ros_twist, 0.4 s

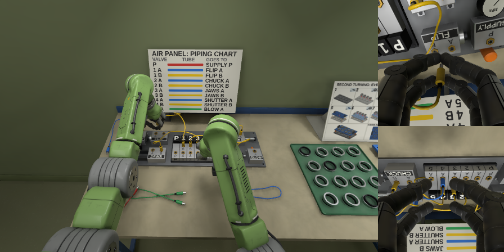R 521 -79 177, 42 0 -91, 0 100 0, 22, tips 19 -19 147, 18 19 146, -18 20 147, -18 -19 146. L 706 150 145, 25 -7 -97, 26 97 0, 0, tips 18 5 146, 18 -7 146, -18 -12 147, -18 11 147. Base. Head 0 46. Camera 115 0 741, 70 0 -72, 0 -100 0

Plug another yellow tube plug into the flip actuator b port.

right_twist: {linear: {x: 0.000, y: 0.000, z: 0.000}, angular: {x: 0.00, y: 0.00, z: 0.00}}
right_gripper: {position: 0.022}
right_thumb: {thumb_x: 0.000, thumb_y: 0.000, thumb_z: 0.000}
right_index: {index_x: 0.000, index_y: 0.000, index_z: 0.000}
right_middle: {middle_x: 0.000, middle_y: 0.000, middle_z: 0.000}
right_ring: {ring_x: 0.000, ring_y: 0.000, ring_z: 0.000}
left_twist: {linear: {x: -0.002, y: 0.003, z: 0.000}, angular: {x: 0.00, y: 0.00, z: 0.00}}
left_gripper: {position: 0.000}
left_thumb: {thumb_x: 0.000, thumb_y: 0.000, thumb_z: 0.000}
left_index: {index_x: 0.000, index_y: 0.000, index_z: 0.000}
left_middle: {middle_x: 0.000, middle_y: 0.000, middle_z: 0.000}
left_ring: {ring_x: 0.000, ring_y: 0.000, ring_z: 0.000}
cmd_vel: {linear: {x: 0.000, y: 0.000}, angular: {z: 0.000}}
head: {pan: 0.00, tilt: 0.00}
